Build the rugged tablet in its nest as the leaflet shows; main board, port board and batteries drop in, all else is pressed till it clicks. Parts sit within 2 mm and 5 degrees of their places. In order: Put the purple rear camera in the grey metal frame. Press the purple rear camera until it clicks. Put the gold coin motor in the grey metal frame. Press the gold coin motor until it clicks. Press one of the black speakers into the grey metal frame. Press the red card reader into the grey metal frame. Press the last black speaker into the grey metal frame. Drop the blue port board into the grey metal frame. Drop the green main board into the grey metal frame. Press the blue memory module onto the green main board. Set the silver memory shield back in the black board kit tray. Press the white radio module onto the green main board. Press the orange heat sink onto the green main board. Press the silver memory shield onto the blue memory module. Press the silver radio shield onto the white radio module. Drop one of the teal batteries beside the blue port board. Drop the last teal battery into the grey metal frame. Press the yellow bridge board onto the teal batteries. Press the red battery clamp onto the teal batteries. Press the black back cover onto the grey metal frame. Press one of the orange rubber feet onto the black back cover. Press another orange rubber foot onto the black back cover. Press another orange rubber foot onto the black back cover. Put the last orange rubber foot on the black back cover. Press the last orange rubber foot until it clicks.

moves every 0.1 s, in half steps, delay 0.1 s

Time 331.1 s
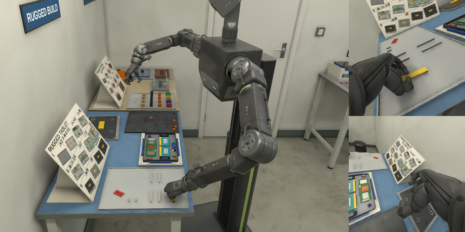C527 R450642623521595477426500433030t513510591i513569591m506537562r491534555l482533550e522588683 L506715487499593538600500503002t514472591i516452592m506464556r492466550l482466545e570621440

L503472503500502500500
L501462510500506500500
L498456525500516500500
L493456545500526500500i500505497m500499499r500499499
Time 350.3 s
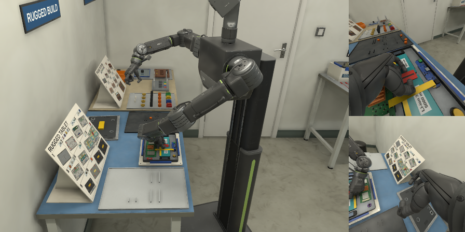C527 R449642623521595477426500433030t513510591i513569591m506537562r491534555l482533550e522588683 L495712577552586502503500400014t515480591i515444592m506462555r492465549l482466545e513634510

L503484497t499500500i499498500m500501504r500500502l500500502
L502470496t499504500i499493500m500501506r500500503l500500503e498498476
L503456495t499505500i499493500e499496462
L504438481500496500500m500500504e500494432
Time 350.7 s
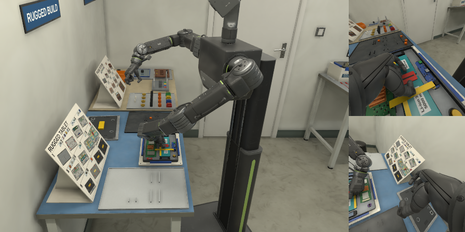C527 R450642623521595477426500433030t513510591i513569591m506537562r491534555l482533550e522588683 L495710577551586502503500400019t514483591i514439592m506464559r492465552l481466547e513634507

L506422461501490502500t499503499r500500502l500500501
L509414427500478503500l500500501
L512414393500470506500
L515418369500462506500r500501502l501501502
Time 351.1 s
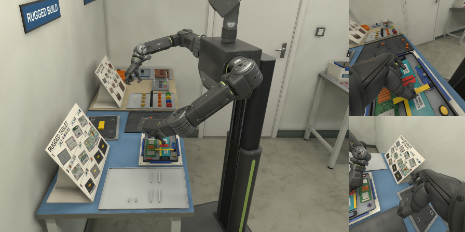C527 R450642623521595477426500433030t513510591i513569591m506537562r491534555l482533550e522588683 L495699571550587504509500400026t513487590i513434592m506464562r492465554l481466548e513630488

L518424357501458504500
L518426354501456504500l501500501
L518430351500456503500
L519432348498456504500e603438358
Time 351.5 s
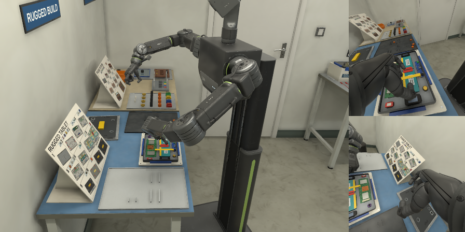C527 R450642623521595477426500433030t513510591i513569591m506537562r491534555l482533550e522588683 L497687550544588515531500405026t513487590i513434592m506464562r492466555l482467550e523620461

L517432347498456504500e617440372
L519432348497456505500l500501500
L517434350497456505500
L517434352495456504500
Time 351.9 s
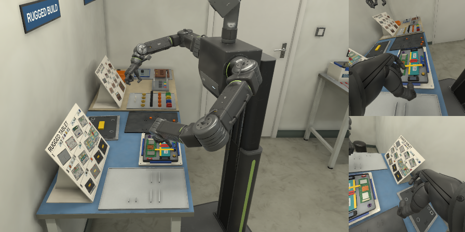C527 R450642623521595477426500433030t513510591i513569591m506537562r491534555l482533550e522588683 L499677528537590523552501415026t513487590i513434592m506464562r492466555l482467550e541611442

L517436355495456504500
L517436355495456504500
L518436354495456504500
L517436352494454502500
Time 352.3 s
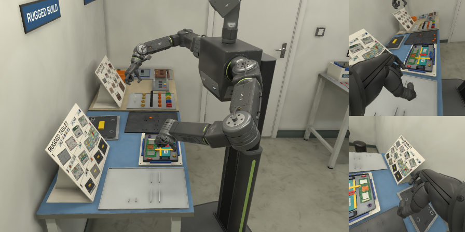C527 R450642623521595477426500433030t513510591i513569591m506537562r491534555l482533550e522588683 L501667506528592529570501429026t513487590i513434592m506464562r492466555l482468550e561600433

L514436352494454502500
L514436352494454502500
L517436352494456502500
L517436352494456502500
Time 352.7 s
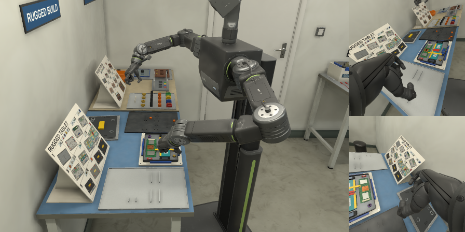C527 R450642623521595477426500433030t513510591i513569591m506537562r491534555l482533550e522588683 L502658484519593532585500448026t513487590i513434592m506464562r492466555l482468550e580592431

L518438354494456502500
L518440360494458502500
L517444368494462502500
L514452386493466501500
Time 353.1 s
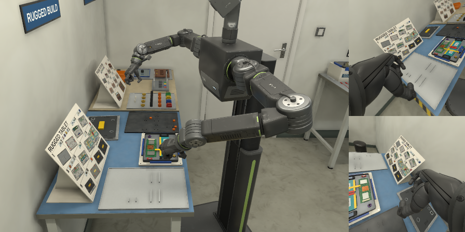C527 R450642623521595477426500433030t513510591i513569591m506537562r491534555l482533550e522588683 L504648461510594533595500469026t513487590i513434592m506464562r492466555l482468550e593585434

L511458404494472500500
L508466428496478501500
L506474448496484501500
L505482469
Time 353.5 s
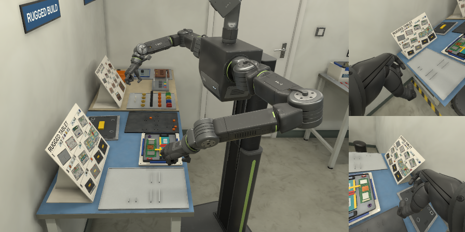C527 R450642623521595477426500433030t513510591i513569591m506537562r491534555l482533550e522588683 L506642447505595531599500483026t513487590i513434592m506464562r492466555l482468550e598583435

hold
L503496495500498500500
hold
hold
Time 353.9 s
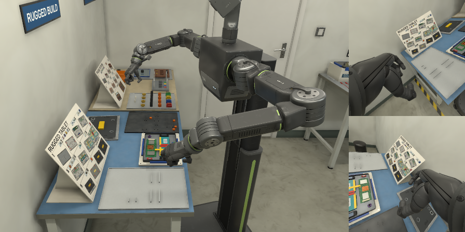C527 R450642623521595477426500433030t513510591i513569591m506537562r491534555l482533550e522588683 L506640444504595530599500486026t513487590i513434592m506464562r492466555l482468550e598583435

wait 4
L503500503
hold
hold
L501498502
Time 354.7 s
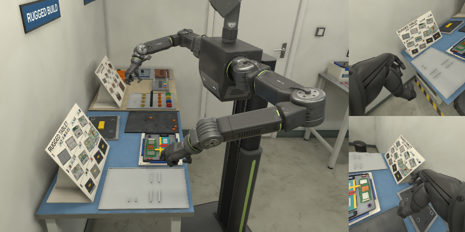C527 R450642623521595477426500433030t513510591i513569591m506537562r491534555l482533550e522588683 L506641444504595531599500487026t513487590i513434592m506464562r492466555l482468550e598583435

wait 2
Rt500500501i500501501
Rt501498505i500504507m499500507r500500502
Rt501492511i501511512m498508526r500498515l501497508
Rt501485512i502517511m498532540r498515539l500504528
Rt498484508i504514506m498551535r497540545l496529540
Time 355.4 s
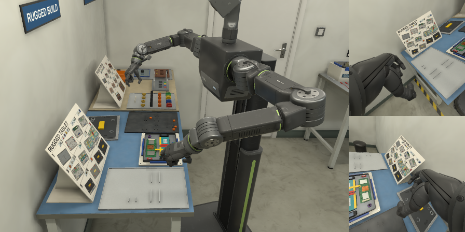C527 R450642623521595477426500433047t514502601i514581603m504543587r491532572l483530559e522588683 L506641444504595531599500487026t513487590i513434592m506464562r492466555l482468550e598583435

Rt500488502i504506502m499546518r498553532l493554528
Rt499494500m500523503r500544510l494549511
Rt500497499i501501500m501510499r501523499l498528497
Rr500510498l500510496
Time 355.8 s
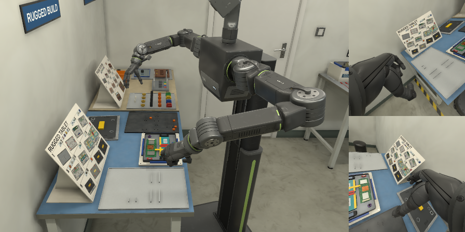C527 R450642623521595477426500433080t513490603i517587605m503586605r490586603l476583588e522588683 L506641444504595531599500487026t513487590i513434592m506464562r492466555l482468550e598583435

Rr500504499l500505497
R499496498498500501500t500499500i500501500m500501500
R491490492494496505500
R477482482488492513500
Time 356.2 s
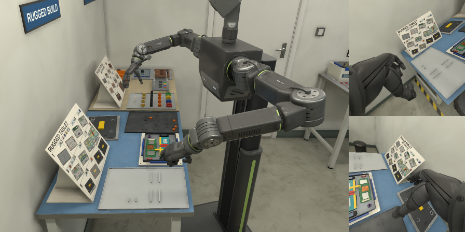C527 R449641622520595476426499432080t513489603i517590604m504590605r490590602l476587586e521588683 L506641444504595531599500487026t513487590i513434592m506464562r492466555l482468550e598583435

R460472471481486521500
R439460462475484532500
R418450452470484541500
R397442446464490551500
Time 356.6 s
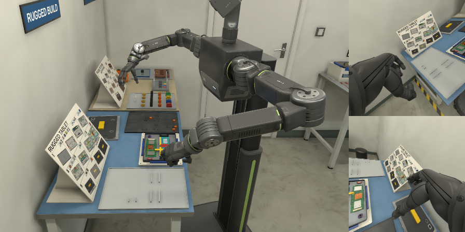C527 R441636617510594467433481428080t513489603i517589604m504590605r490590602l476588586e516587681 L506641444504595531599500487026t513487590i513434592m506464562r492466555l482468550e598583435

R376438443464498559500
R357440448463510565500
R342452458467524567500
R333474476473540562500
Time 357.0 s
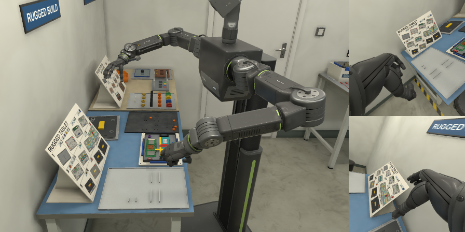C527 R420627607481584449445448435080t513489603i517589604m504590605r490590602l476588586e504586676 L506641444504595531599500487026t513487590i513434592m506464562r492466555l482468550e598583435

R331506496484554550500e428560448
R339544520494566534500e436586446
R345586549509580516500e445602441
R364628581522590492500e453608435
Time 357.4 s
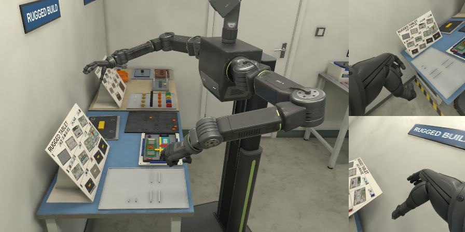C527 R393629608449573455442432455080t513489603i517589604m504590605r490590602l476588585e493595668 L506641444504595531599500487026t513487590i513434592m506464562r492466555l482468550e599583435

R401670599534592466500e460612431
R456704600538580439500e475612433
R511720585534562422500e487610435
R556716563526544416500e497600440
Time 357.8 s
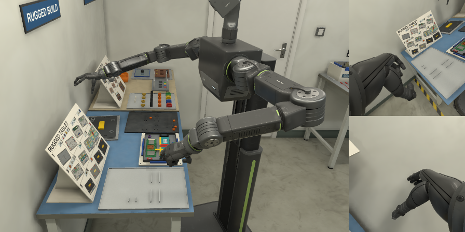C527 R380656623455589491414454477080t513489603i517589604m504590605r490590602l476588585e488610658 L506641444504595531599500487026t513487590i513434592m506464562r492466555l482468550e599583435

R582694541515526419500e504584449
R590658523509514430500e508566459
R577614511502506446500e508548469
R554570505500502466500
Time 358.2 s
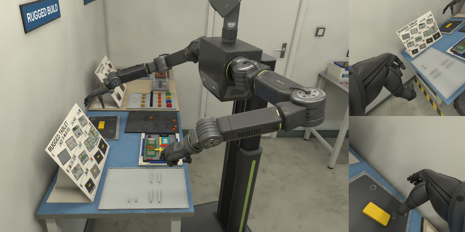C527 R393684629492600500401492485080t513489603i517589604m504590605r490590602l476588585e489622652 L506641444504595531599500487026t513487590i513434592m506464562r492466555l482468550e599583435

R530536501
hold
hold
hold
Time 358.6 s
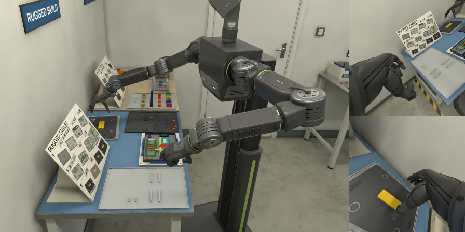C527 R397688629500600500401500486080t513489603i517589604m504590605r490590602l476588585e490624650 L506641444504595531599500487026t513487590i513434592m506464562r492466555l482468550e599583435

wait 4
R501496502
hold
hold
R501498502
hold
hold
hold
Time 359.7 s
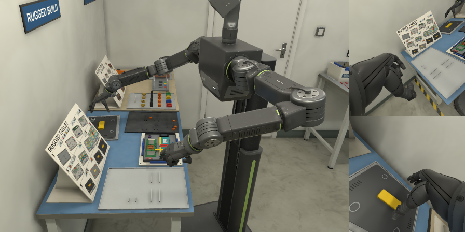C527 R397688629500600500401500486080t513489603i517589604m504590605r490590602l476588585e490623650 L506641444504595531599500487026t513487590i513434592m506464562r492466555l482468550e599583435

R503508500t500505501i500495501m500494500r500494500l500497502
R503520500t500510501i500490501m500489500r500489500l500493504
R503542500t500511501i500488501m500487500r500488500l501492504
R503560500502502499500t500513500i500488500m500487500r500488500
R503564500t500507500i500497500m500497500r500494500l500494503
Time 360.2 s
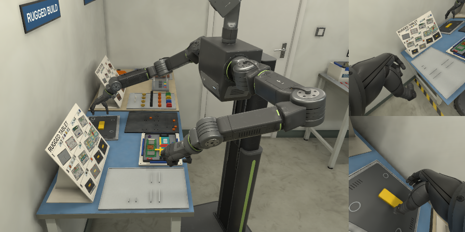C527 R397693629500600500401500486063t513501605i517576605m504576605r490577602l477580590e489625648 L506641444504595531599500487026t513487590i513434592m506464562r492466555l482468550e599583435

R503558500t500509500i500496500m500498500r500494500l500493502
R503542500500500500500t500503500m500498500r500498500l500493502
R503526500t500503500i500496500m500495500r500496500
R501514502i501500500m500498500l500498500
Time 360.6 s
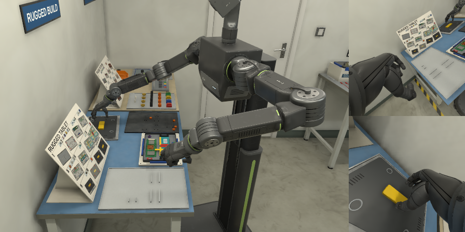C527 R397701629500600500401500486052t513508604i517573605m504573605r490572602l477573592e488628643 L506641444504595531599500487026t513487590i513434592m506464562r492466555l482468550e599583435

Rt500512499i500495500m500498500
Rt500501500i500498500m500498500
Rt500507500i500496500m500497500
R503498500t499495500i500500499m500499500
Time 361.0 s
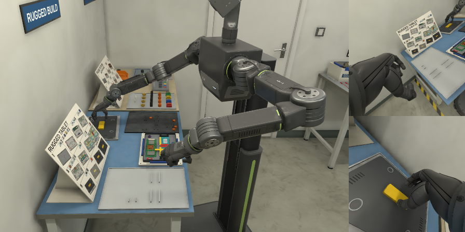C527 R397702629500600500401500486044t513513604i518570605m504570605r490570602l477572592e488629642 L506641444504595531599500487026t513487590i513434592m506464562r492466555l482468550e599583435

Ri500500499
Ri500501500
hold
R501502502t500499500
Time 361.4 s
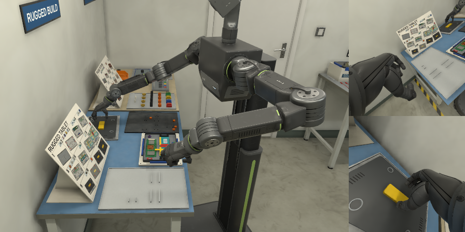C527 R397702629500600500401500486048t512510604i518570605m504570605r490570602l477572592e488629642 L506641444504595531599500487026t513487590i513434592m506464562r492466555l482468550e599583435

R501514502
R501526502500502500500
R503538503
R503542503
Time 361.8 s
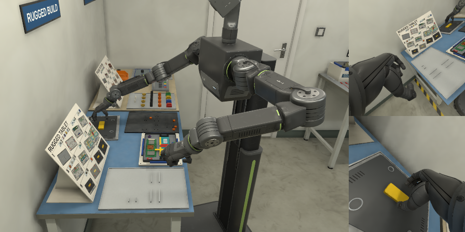C527 R397705629500600500401500487048t512509604i518570605m504570605r490570602l477572592e487630639 L506641444504595531599500487026t513487590i513434592m506464562r492466555l482468550e599583435

R503536503
R501526502
R501514502
R501508502
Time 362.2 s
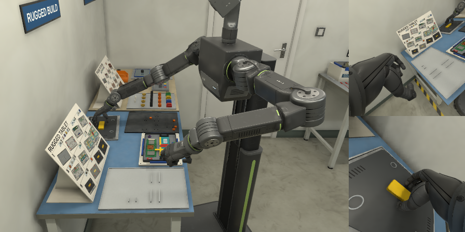C527 R397710629501600500401501487048t512509604i518570605m504570605r490570602l477572592e485631634 L506641444504595531599500487026t513487590i513434592m506464562r492466555l482468550e599583435

hold
hold
R503498500
hold
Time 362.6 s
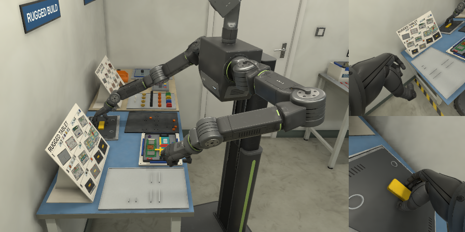C527 R397710629500600500401500487048t512509604i518570605m504570605r490570602l477572592e485631633 L506641444504595531599500487026t513487590i513434592m506464562r492466555l482468550e599583435

hold
hold
R502500499
Rt500503500i500497500m500497500r500497500l500497500
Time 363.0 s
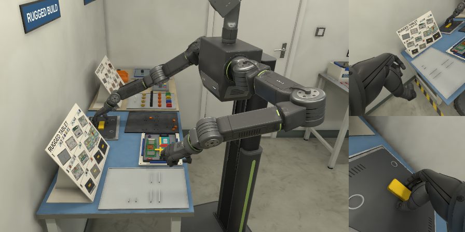C527 R397710629500600500401500487048t512509604i518570605m504570605r490570602l477572592e485631633 L506641444504595531599500487026t513487590i513434592m506464562r492466555l482468550e599583435

R500500497t500505500i500495500m500495500r500495500l500495500
R502500499t500505500i500495500l500495500
Rt500505500i500495500m500495500r500495500l500495500
Rt500504500i500495500m500495500r500495500l500495500
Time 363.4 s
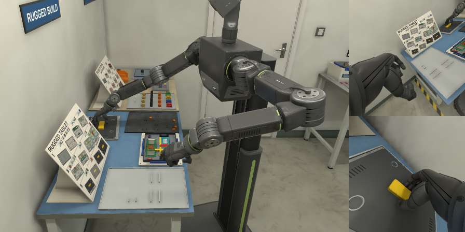C527 R397711629500600500401500487038t512514604i518565605m504565605r490565602l477566592e484631632 L506641444504595531599500487026t513487590i513434592m506464562r492466555l482468550e599583435

Rt500504500i500495500m500495500r500495500l500495500
Rt500504500i500495500m500495500r500495500l500495500
Rt500504500i500495500m500495500r500495500l500495500
Rt500501500i500494500m500498500r500495500l500495500
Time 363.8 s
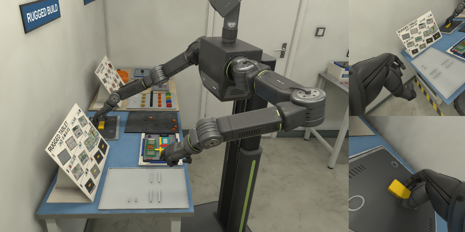C527 R396711629500600500401500487030t512517604i518561606m504560605r490560602l477560592e484631632 L506641444504595531599500487026t513487590i513434592m506464562r492466555l482468550e599583435

Rt500499500i500494500m500501500r500501500l500495500
Rt500501500i500499500m500499500r500499500
Rt501516497i500493498m500496499r500498499
Rt503529491i500486496m500492498r500496499
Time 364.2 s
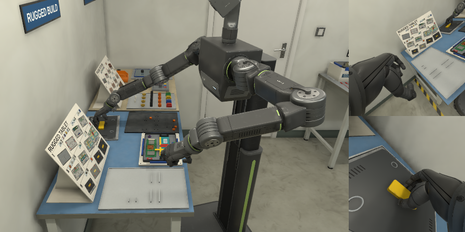C527 R397711629500600500401500487029t512517605i518559606m504559605r490559602l477555592e484631632 L506641444504595531599500487026t513487590i513434592m506464562r492466555l482468550e599583435

Rt504537484i499480493m500490496r500495499
Rm500490496r500495499
Rt504536485i499480493m500488496l500499500
Rt504535485r500494498
hold
R501496502l500499500
R503494500
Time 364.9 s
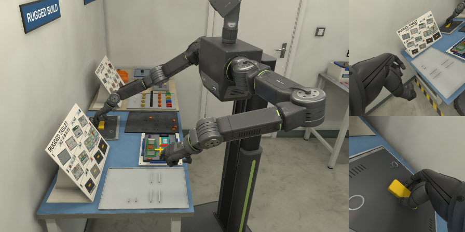C527 R397711629500600500401500487026t512520604i517558605m503558605r489558602l477554592e484631632 L506641444504595531599500487026t513487590i513434592m506464562r492466555l482468550e599583435

R502488499
R502480499
R502468499
R503456500
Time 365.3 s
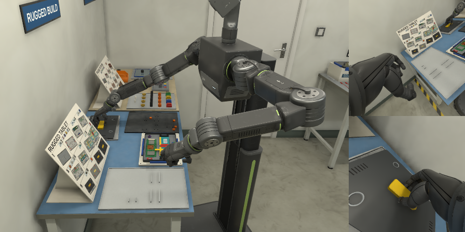C527 R396709629500600500401500487026t514520604i517558605m503558605r489557602l477553592e485630635 L506641444504595531599500487026t513487590i513434592m506464562r492466555l482468550e599583435

R504442502
R504436502t501535484i500479493r501496499
R504442499
R506456500
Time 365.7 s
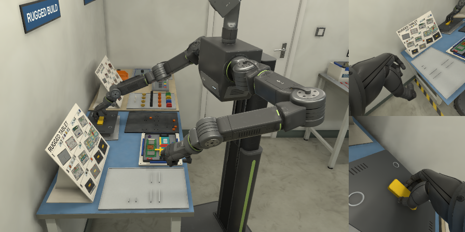C527 R397700629500600500401500487026t514520604i518558605m503558605r489557602l477553592e488628643 L506641444504595531599500487026t513487590i513434592m506464562r492466555l482468550e599583435

hold
R503484500
hold
hold
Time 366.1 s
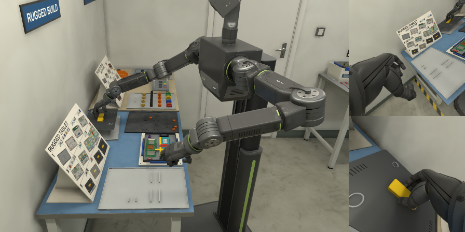C527 R397697629501600500401501487026t513520604i518558606m503558605r490558602l477553592e489627645 L506641444504595531599500487026t513487590i513434592m506464562r492466555l482468550e599583435

R501496502
hold
B499501500
B495508501
B486520502
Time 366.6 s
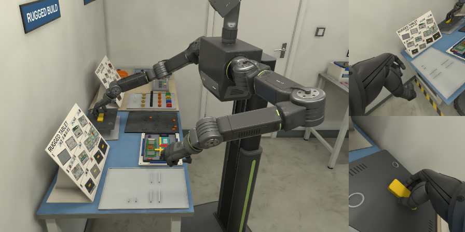C527 R397697628501600500401501487026t513520604i518558606m503558605r490558602l477553592e490627644 L506641444504595531599500487026t513487590i513434592m506464562r492466555l482468550e600583435

Rt500535485 B477533502
B472540502
B472540503
B477533503
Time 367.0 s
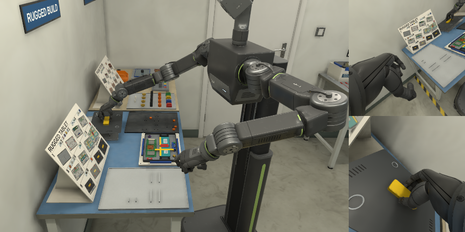C527 R412696615500600500401500486026t512520604i518558605m503558605r490558602l477553592e504627634 L523641431504595531599500487026t513487590i513434592m506464562r492466555l482468550e615582424

B487520502
hold
hold
hold
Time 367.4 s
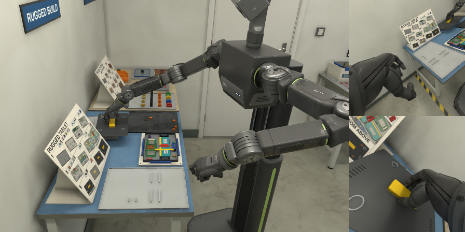C527 R416697611500600500401500486026t512520604i518558606m503558605r490558602l477553592e507627628 L527641428504595531599500488026t513487590i513434592m506464562r492466555l482468550e620583420

hold
hold
hold
hold
